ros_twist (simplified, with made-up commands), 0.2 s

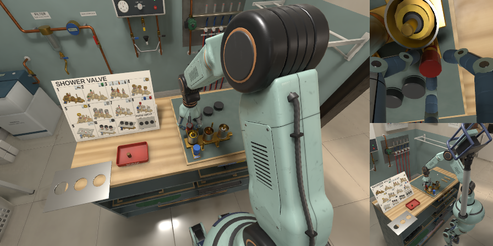R 470 33 78, -1 0 -100, 76 65 -1, 38, tips 0 -27 147, 23 14 147, -23 14 147. Base. Head -17 52. Camera 44 188 669, 59 -18 -78, -30 -96 0

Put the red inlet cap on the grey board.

twist: {linear: {x: 0.000, y: 0.000, z: 0.000}, angular: {x: 0.00, y: 0.00, z: 0.00}}
gripper: {position: 0.028}
thumb: {thumb_x: 0.000, thumb_y: 0.005, thumb_z: 0.000}
index: {index_x: 0.000, index_y: 0.000, index_z: 0.000}
middle: {middle_x: 0.000, middle_y: 0.000, middle_z: 0.000}
cmd_vel: {linear: {x: 0.000, y: 0.000}, angular: {z: 0.00}}
head: {pan: 0.00, tilt: 0.00}
